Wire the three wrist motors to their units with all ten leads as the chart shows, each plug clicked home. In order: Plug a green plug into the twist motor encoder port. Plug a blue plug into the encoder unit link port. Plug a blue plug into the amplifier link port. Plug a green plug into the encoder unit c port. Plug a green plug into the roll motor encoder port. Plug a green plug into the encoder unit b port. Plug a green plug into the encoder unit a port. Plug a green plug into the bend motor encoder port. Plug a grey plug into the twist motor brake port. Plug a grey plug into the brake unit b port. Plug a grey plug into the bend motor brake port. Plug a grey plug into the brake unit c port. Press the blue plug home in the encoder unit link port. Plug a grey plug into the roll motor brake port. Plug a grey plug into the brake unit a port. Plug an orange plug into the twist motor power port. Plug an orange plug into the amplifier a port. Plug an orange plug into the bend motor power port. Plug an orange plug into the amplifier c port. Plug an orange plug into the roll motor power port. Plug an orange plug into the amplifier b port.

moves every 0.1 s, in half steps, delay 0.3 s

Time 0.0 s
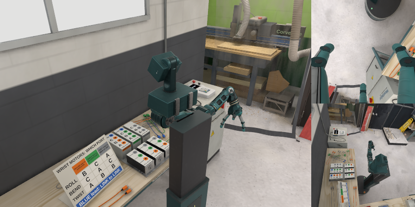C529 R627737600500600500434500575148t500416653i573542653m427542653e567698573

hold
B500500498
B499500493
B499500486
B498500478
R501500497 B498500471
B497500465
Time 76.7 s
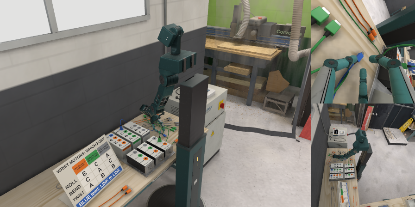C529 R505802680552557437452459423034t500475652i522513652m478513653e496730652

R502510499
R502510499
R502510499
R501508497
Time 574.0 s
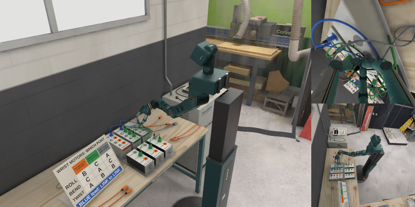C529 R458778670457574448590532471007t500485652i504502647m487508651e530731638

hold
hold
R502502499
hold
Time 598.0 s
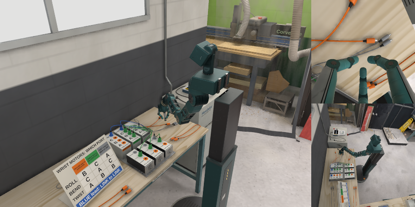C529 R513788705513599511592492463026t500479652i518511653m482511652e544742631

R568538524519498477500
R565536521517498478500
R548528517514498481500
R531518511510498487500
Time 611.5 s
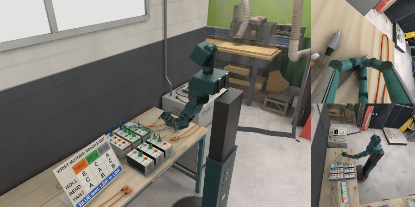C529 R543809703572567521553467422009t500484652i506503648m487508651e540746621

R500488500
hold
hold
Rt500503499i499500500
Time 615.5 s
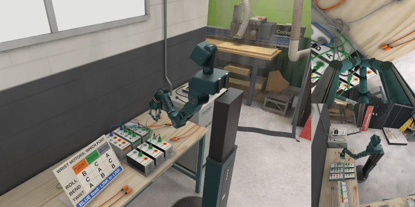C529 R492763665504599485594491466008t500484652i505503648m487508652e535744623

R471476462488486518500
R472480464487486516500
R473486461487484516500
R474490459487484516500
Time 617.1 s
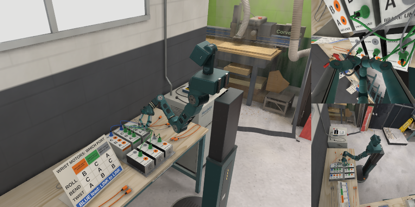C529 R471758627477578442596529501007t500484652i505503649m487507652e536748615

hold
hold
hold
R501504491496500502500
R500508485494498502500
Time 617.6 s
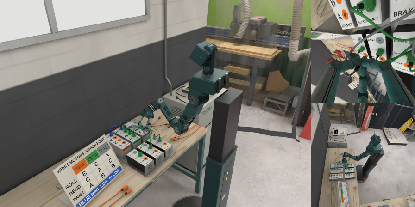C529 R471760624476574438595531501007t500485652i505503649m487508652e538750612

hold
R501502497498500501500
R500500500
hold
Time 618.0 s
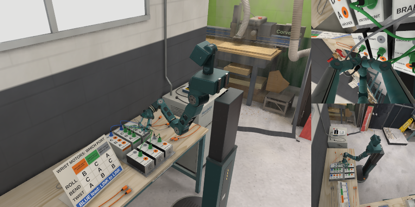C529 R471761622476573436595532501007t500485652i504503649m487508652e539751611

hold
R500502500503500501500
R500506500504500500500
R500510500506502500500i498499499m510494495
R500510500506502500500t500508497
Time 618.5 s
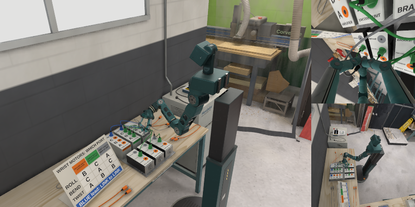C529 R471761622476572435595532501007t500485652i504503649m487508652e539751611

R501512497506502500500
R501512497506500500500
R500512500506500500500
R500510500507502501500
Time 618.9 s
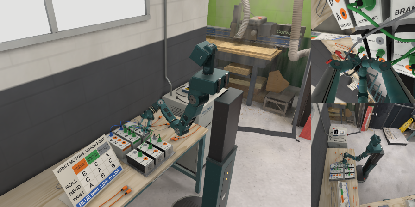C529 R471763622475575438595532501007t500485652i504503649m487508652e539751610

R500510500
R499512498506502500500
R500512500506502500500
R502512499504500500500
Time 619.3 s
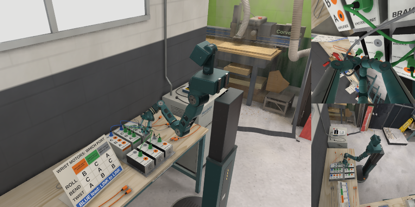C529 R471766622475578442595532502007t500485653i504502649m487508652e540752608

R500512500503500501500
R500512500
R498512501
R498510501
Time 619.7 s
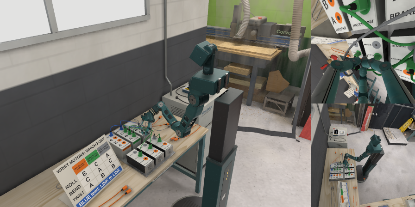C529 R471768622474580445595532502007t500485653i504502648m487508652e541753606

R500510500
R500512500
R500512500
R500510500
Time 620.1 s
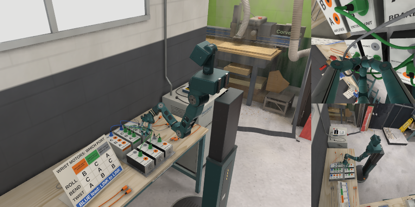C529 R471771622474580446595533502007t500485653i504502648m487508652e542753606

R500510500
R500510500
R500510500
R502512499
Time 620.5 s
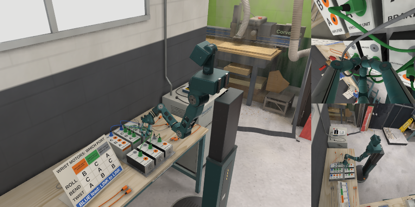C529 R471773622474580446595533502007t500485653i504502648m487508652e542753605

R502512499
R501512502
R500512500
R502512499
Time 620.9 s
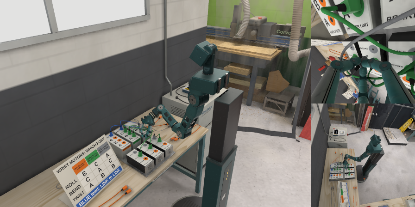C529 R471775622474580446595533502007t500485653i504502648m487508652e543754604

R502510499
R500510500
R500512500
R500512500
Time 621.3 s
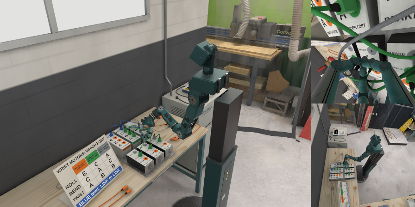C529 R471778622474580446595533502007t500485653i504502648m487508652e543754604

R500512500
R500512500
R500510500
R500506500
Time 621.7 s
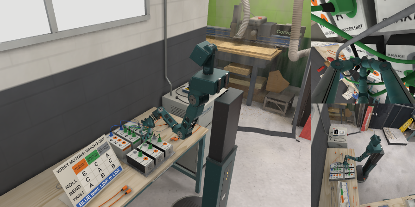C529 R471780622474580446595533502007t500485653i504502648m487508652e544754603

R499504498
R499504498
R500504500
R500502500
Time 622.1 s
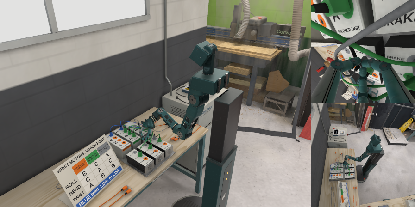C529 R471782622474580446595533502007t500485653i504502648m487508652e544754603

hold
hold
hold
R501500502
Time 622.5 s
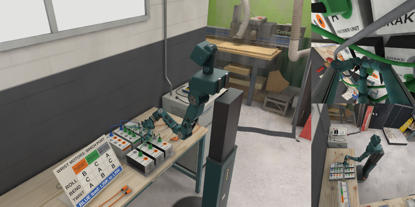C529 R471783622474580446595533502007t500485653i504502648m487508652e544754603

R501502502
R501502502
R501502502
R501502502
R501502502
R501502502
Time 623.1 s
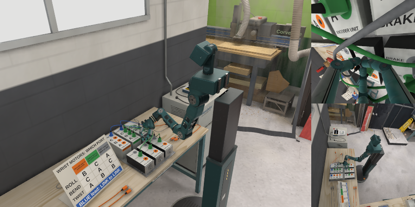C529 R471783622474580446595533502007t500485653i504502648m487508652e544754603

R501502502
hold
R500502500
R500502500
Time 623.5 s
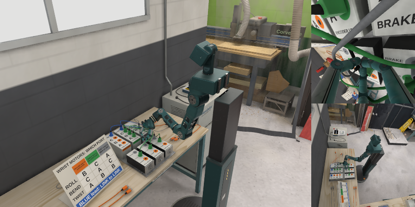C529 R471784622474580446595533502007t500485653i504502648m487508652e544754603

R500504500
hold
R500504500
hold
R500504500
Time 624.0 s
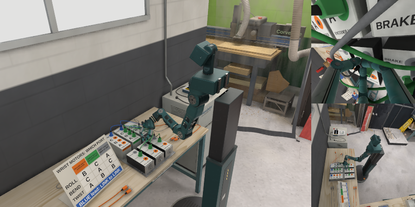C529 R471784623474580446595533502007t500485653i504502648m487508652e544754603

Rt500510495i497498498m512493494
R500500500t500511495i496498497m513492493
Ri495497497m514492493
hold
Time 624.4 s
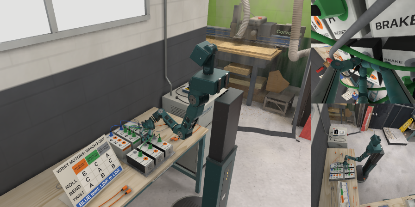C529 R471785623474580446594533502007t500485653i504502648m487508652e544754603

hold
hold
hold
Ri496498498
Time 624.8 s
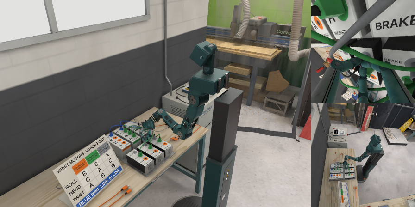C529 R471785623474580446595533502006t500485653i504502648m487508652e544754603

Rt500508497i499499500m510494495
R499500498
Rt500509496
R498502496m511494495
hold
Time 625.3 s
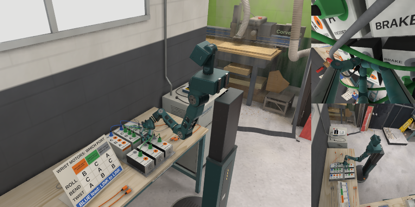C529 R472784623474580446595533502006t500485653i503502648m487508653e544754603

Rt500510496i498499499m512493494
Rt500511495i497498498m513492493
R502504499t500512494i495497497m514492492
Rm515491492
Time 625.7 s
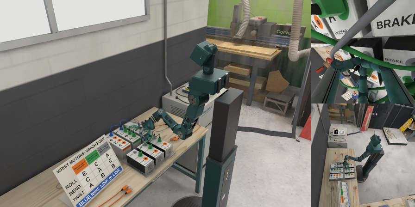C529 R471784622474580446594533502006t500485653i503502648m487508653e544754603

Rt500512494
R499504498t500510495i497498498m513492493
Rt500509496i499499499m511494494
R499504498
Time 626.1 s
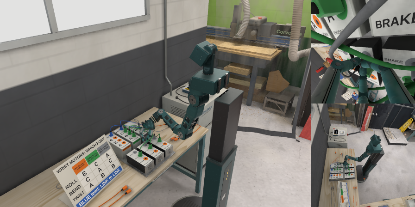C529 R472785622474580446595533502005t500485653i503502648m487508653e544754603

Rt500510495i498499499m513493493
R500504500t500511495i497498498m514492492
R500506500t500512494i495497497m515491491
hold
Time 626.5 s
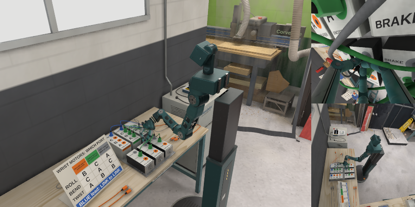C529 R472785622474580446594533502006t500485653i503502648m487508653e544755603

R500506500
hold
R500504500
R497506499
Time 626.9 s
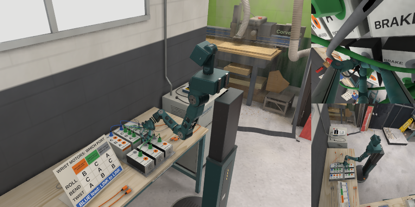C529 R472786622474580446594533502005t500485653i503501648m487508653e544755603

hold
R500500500
hold
hold
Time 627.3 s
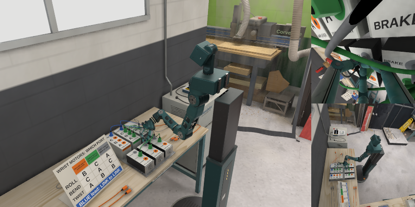C529 R472786622474580446594533502005t500485653i502501648m487507653e544755603

hold
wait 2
Rt500509496i499500500m511494494
R499502498
hold
